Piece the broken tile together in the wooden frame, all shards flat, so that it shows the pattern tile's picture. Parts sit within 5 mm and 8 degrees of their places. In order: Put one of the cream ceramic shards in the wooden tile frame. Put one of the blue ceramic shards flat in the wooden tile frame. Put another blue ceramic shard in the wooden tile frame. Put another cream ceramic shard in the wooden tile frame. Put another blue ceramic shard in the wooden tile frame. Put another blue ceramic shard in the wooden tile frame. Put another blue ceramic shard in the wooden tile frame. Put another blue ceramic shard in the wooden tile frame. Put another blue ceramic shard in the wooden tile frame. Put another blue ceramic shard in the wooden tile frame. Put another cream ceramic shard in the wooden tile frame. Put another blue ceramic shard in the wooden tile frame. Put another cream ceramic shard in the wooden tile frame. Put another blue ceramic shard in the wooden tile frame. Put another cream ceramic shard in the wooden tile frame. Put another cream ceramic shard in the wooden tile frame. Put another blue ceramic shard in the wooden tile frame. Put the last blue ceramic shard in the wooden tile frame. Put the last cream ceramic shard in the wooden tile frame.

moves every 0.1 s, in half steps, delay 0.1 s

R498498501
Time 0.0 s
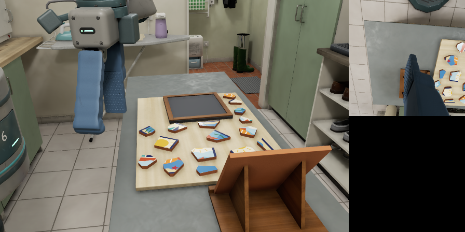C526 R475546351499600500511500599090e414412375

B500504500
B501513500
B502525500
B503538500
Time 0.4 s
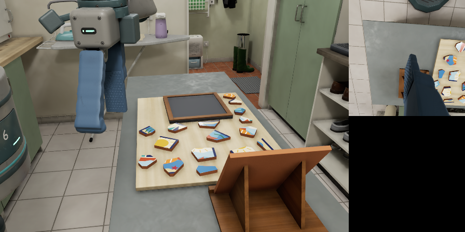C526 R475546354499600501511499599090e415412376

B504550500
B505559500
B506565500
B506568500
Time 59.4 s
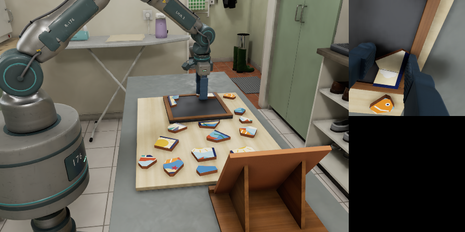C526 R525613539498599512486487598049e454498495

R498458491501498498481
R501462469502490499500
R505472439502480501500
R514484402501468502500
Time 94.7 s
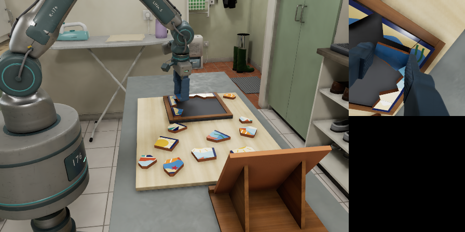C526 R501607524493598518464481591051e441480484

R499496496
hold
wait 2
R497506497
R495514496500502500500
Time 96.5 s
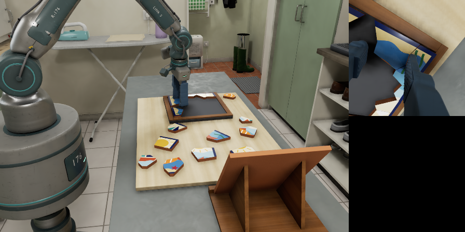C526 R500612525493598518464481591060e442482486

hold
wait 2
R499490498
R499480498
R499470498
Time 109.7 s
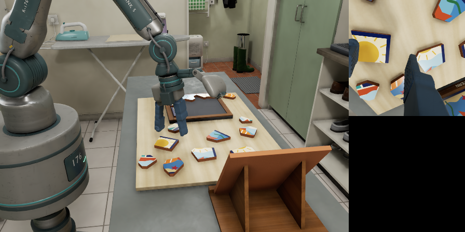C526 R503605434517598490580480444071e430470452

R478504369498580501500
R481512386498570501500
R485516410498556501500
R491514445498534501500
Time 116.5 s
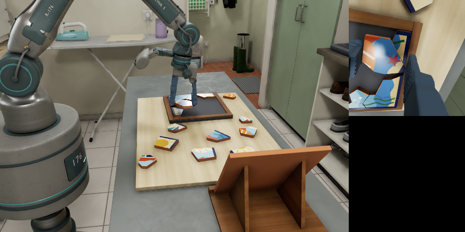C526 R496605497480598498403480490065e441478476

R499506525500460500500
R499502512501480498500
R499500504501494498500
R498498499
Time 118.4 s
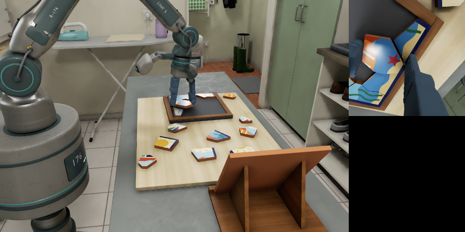C526 R497610502481598492409480463065e443482482

R487506500
R487500500
R490500499
hold
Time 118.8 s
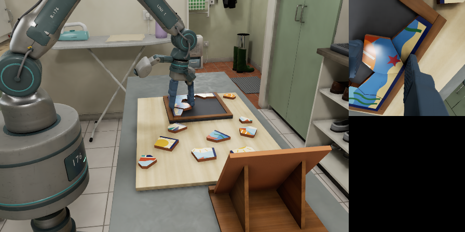C526 R495612502482598492409480464065e443482482

R496498499500500500514
R498496499500500500503
hold
hold
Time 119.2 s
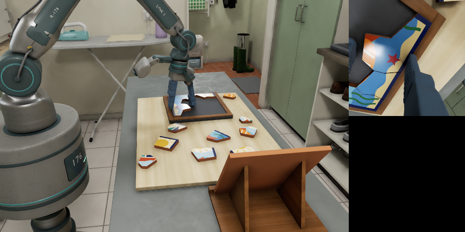C526 R494612502482598492409480464074e443482482

hold
hold
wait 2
R497492497
R497482497
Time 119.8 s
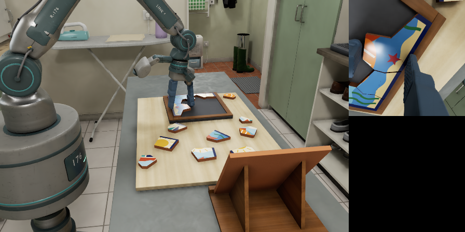C526 R495612502482598492409480464068e443482482

R499472498
R505466497500504500483
R523468492500512500500
R546476484500524500500
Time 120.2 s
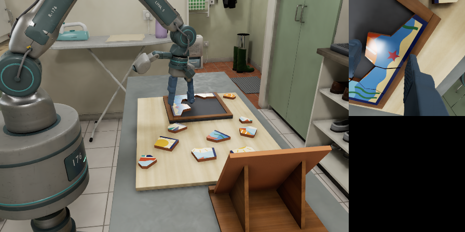C526 R495608502482598492409480464068e441480481

R576488474500540500500
R599494469502552501500
R613498464502558501500
R615498463500560500500
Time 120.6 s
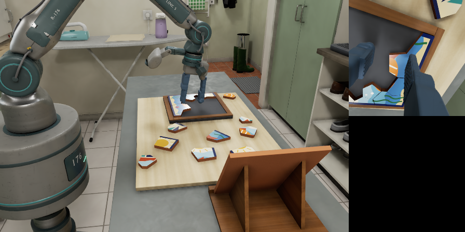C526 R509605498480598497403480488051e449485478

R615498463501560498500
R616498465501558498500
R615500465501558498500
R610504467501556498500
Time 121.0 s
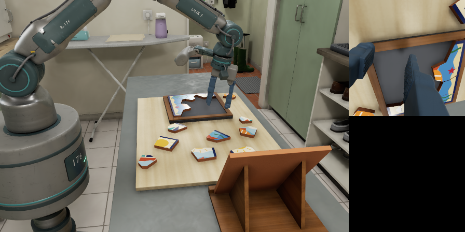C526 R533605491480598506407479529051e462499472

R592512471501548496500
R571516477501536496500
R544514486501522498500
R523508492501512498500
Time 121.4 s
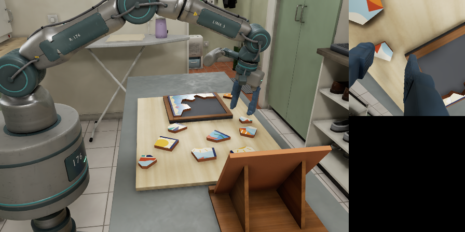C526 R551607486482598512420479556051e473515468

R507502498
R500498500
hold
hold
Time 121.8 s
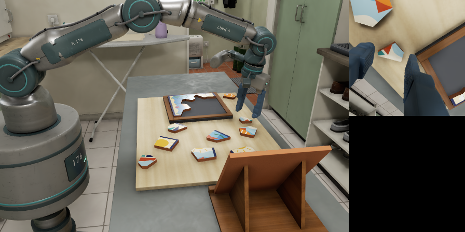C526 R556609485484598513425479563051e475519467

hold
R498510499
R498522499
R498530499
R499526498
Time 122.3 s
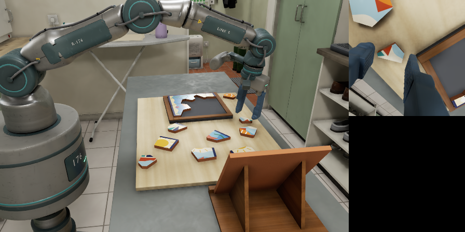C526 R556611485484598513425479562051e475520467

R496520499
R496510499
R499502498
hold
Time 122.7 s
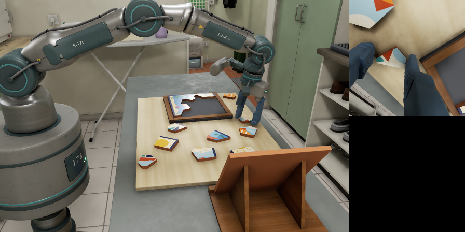C526 R556616485484598513425479562051e476522468

hold
hold
R496496499500500500489
hold
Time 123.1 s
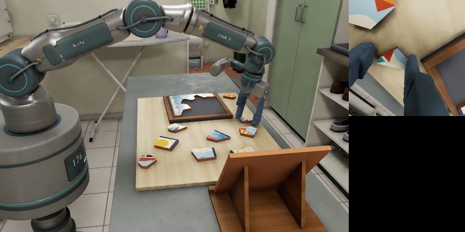C526 R556616485484598513425479562051e476523467

hold
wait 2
R498498499501500498495
hold
hold
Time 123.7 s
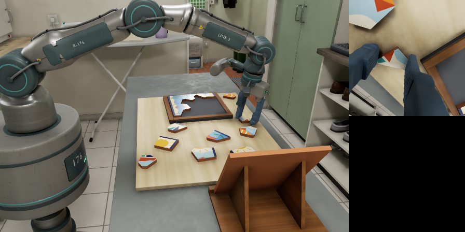C526 R556616485484598513425479562045e476523467

hold
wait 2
R497486497
R496474499
R496456499
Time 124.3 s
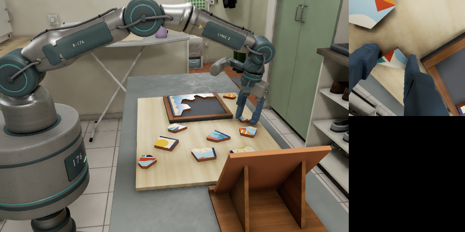C526 R557615485484598513425480562045e476522467

R493450504
R479454521
R460464545
R436480575
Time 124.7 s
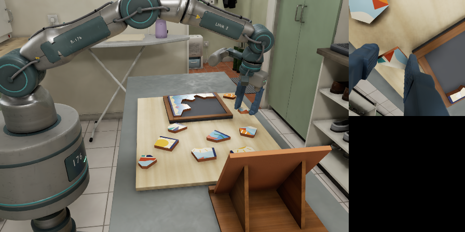C526 R554606488485598513425480562045e474517468

R420490595499502502500
R410496607
R410496609
R410498607502500501500
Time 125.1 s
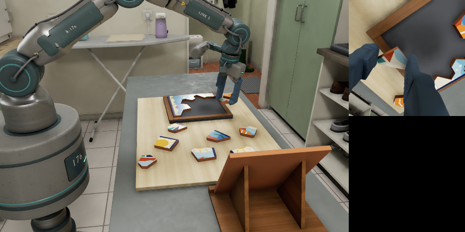C526 R538605507484598512425480563045e465504477

R414500602
R427504587
R442506569
R463506541502502501500
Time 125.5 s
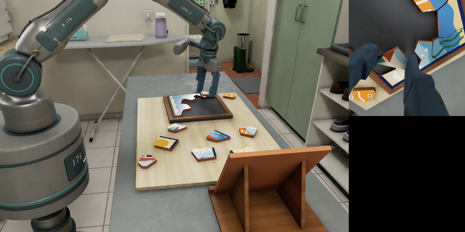C526 R522606526484598512425480563045e456496487

R482502520
R493500504
hold
hold
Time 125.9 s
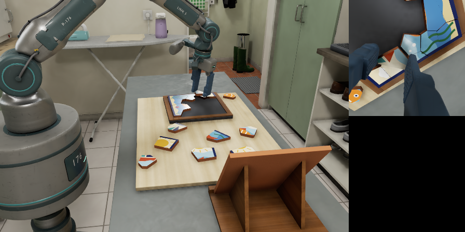C526 R519607530484598513426480564045e454494489

hold
R498504499
R498512499500498500500
R498520499
R498518499
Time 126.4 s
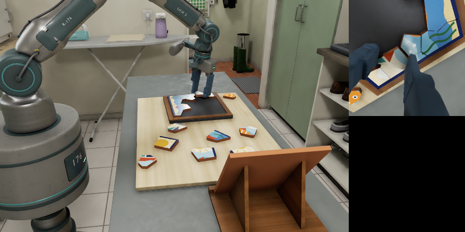C526 R519609530484598513426479564045e454495490

R495512503
R491506508
R491502510
R492500506
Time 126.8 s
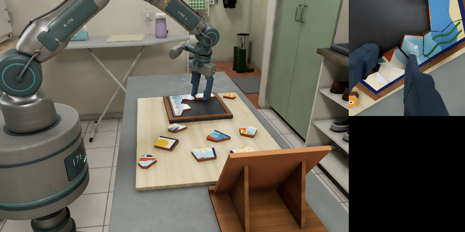C526 R518612531484598513425479563045e455497491

hold
R498496499501500498514
R499496498501500498503
hold
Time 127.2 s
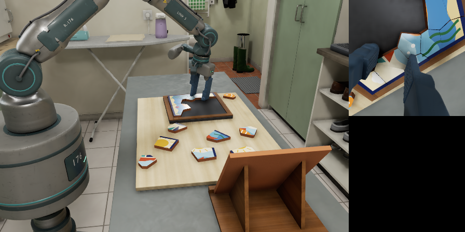C526 R518612532484598513425480563045e455497491

hold
R498498499
hold
hold
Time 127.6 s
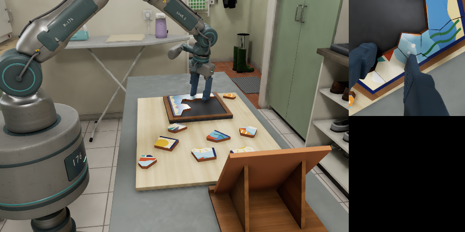C526 R518612532485598513425480563048e455496491

hold
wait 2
R499490498
R499480498
R499470498
